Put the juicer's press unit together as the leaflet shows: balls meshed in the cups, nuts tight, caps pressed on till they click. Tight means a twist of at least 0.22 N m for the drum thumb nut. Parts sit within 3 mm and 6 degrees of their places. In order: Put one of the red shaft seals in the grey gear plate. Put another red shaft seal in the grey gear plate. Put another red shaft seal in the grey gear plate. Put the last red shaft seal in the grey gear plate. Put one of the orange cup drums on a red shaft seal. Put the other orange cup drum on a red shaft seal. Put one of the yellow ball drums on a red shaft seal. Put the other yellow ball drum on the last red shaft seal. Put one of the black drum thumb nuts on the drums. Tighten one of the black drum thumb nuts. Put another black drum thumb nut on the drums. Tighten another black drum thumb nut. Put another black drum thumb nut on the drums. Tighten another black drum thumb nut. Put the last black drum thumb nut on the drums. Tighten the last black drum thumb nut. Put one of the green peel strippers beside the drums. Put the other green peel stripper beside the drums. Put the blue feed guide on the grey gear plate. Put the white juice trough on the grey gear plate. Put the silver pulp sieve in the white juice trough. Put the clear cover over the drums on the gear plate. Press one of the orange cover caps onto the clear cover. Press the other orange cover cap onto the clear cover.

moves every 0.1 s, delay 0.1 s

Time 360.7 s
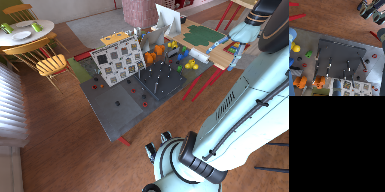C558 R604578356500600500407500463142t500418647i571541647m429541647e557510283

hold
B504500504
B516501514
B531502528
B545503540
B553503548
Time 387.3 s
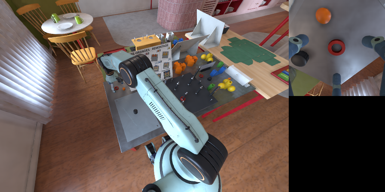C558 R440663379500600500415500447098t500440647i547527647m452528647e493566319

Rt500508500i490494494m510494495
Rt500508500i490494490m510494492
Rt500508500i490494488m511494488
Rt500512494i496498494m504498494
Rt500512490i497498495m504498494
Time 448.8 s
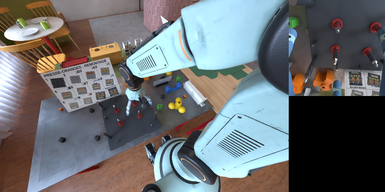C558 R490623316500600500400500505142t500418647i571541647m429541647e540507269

R496501513500503500500t500504500i496498500m504498500
R494500521500505500500t500504501i496498502m504498502
R493499528500507500500t500504500i496498500m503498500
R491500535500509500500t500503499i497498499m503498499
R490501541500510500500t500508499i493496499m507496499
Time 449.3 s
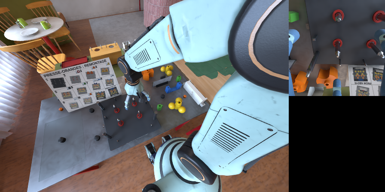C558 R488623325500600500401500512138t500423647i566539648m433539648e536508274

R489501542500511500500t500501500i499499500m501499500
R490500541501511500500t500504501i495497501m505497501
R490500542501511500500t500506500i496498500m503498500
R491501542501510500500t500510499i492495499m509495499
R491501543501510500500t500509499i492495499m508495499
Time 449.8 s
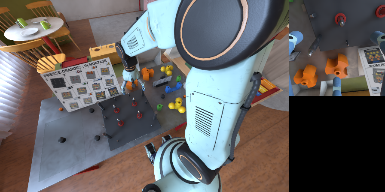C558 R483623347500600499405501532123t500430647i560535647m440535648e527515288

R490501543501511500500t500507500i491495500m509495500
R489502543501511500500t500505500i495497500m504498500
R489505541501511500500t500505500i495497500m508495500
R489512540501512500500t500506500i496498500m504498500
R490518538501513501500t500508500i496497500m504498500
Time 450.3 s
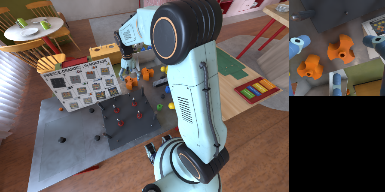C558 R477624371501600499414501551099t500442647i549528647m450529647e519527304

R491526533501513501500t500508500i496497500m504498500
R493531526501513500500i496497500
R495532518501511500500t500499500i496498500m504498500
R496529511501509501500t500501500
R497523506500506501500t500506499i492496499m507496499
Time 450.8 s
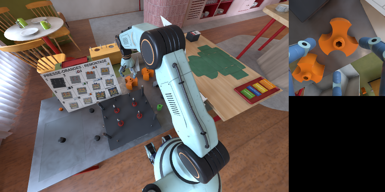C558 R473638387500600499428501570084t500451647i544525647m457525647e513543318

R498515504500504500500t500502500i497499500m502498500
R500508501i501500500m499500500
R500503500501501500500
Rm498501500
Ri501501500
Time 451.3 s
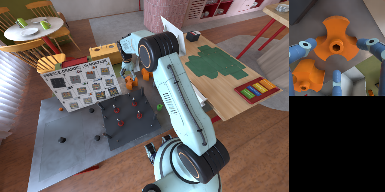C558 R472645389500600499434500575079t500452647i541523646m459524647e512548320

hold
hold
R501502499
R501505499
R501508499
R501511499
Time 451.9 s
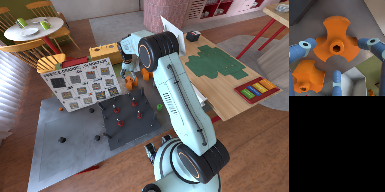C558 R473647389500600500434500575080t500452647i542524646m458524647e512547321

R501513500
R501515500
R500516500
R500516500
R500514500
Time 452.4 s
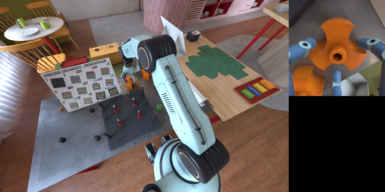C558 R473655389500600500434500575080t500452647i542524646m458524647e511551322

R500512499
R500509500
R500506500
R500503500
hold
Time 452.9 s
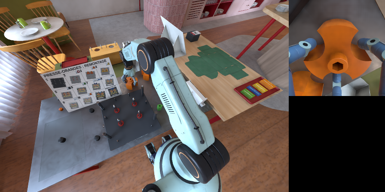C558 R473660389500600500434500575080t500452647i542524646m458524647e510553324

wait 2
Rt500505500i496498500m504498500
hold
Rt500505500i496498500m504498500
Rt500505500i496498500m504498500
Rt500505500i496497500m504498500
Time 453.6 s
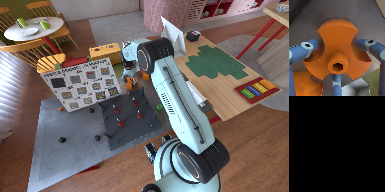C558 R473660389500600500434500575072t500457647i538522646m461522647e510553324

Rt500505500i496497500m504498500
Rt500505500i496497500m504497500
Rt500505500i496498500m504497500
Rt500505500i496498500m504497500
Rt500505500i496498500m505498500
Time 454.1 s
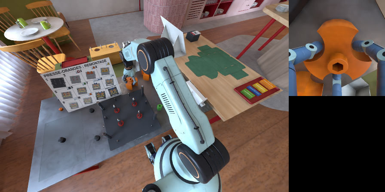C558 R473660389500600500434500575059t500464647i533519647m467519647e510553324

Rt500505500i496498500m505498500
Rt500505500i496498500m501500500
Rt500504498i495497498m506497498
Rt500512495i484491494m517490493
Rt500520492i475485489m526484488
Rt500522491i473484487m528484486
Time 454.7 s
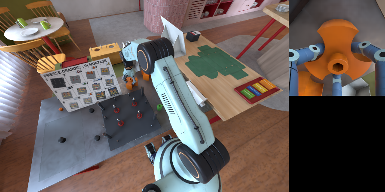C558 R473660389500600500434500575049t500469646i529517646m471517646e510553324

Rm527484487
R500497500
R500494500
R500488500
R500484500
R500478501
R500474500500501500500
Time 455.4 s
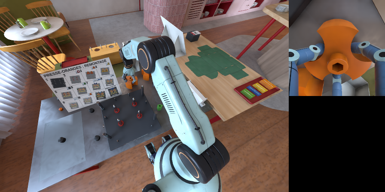C558 R473656389500600500434500575048t500470646i528516646m471517646e511551323

R501470499500502500500
R501467499500503500500
R501463499500503500500
R501458497500503500500
R500456494499504500500
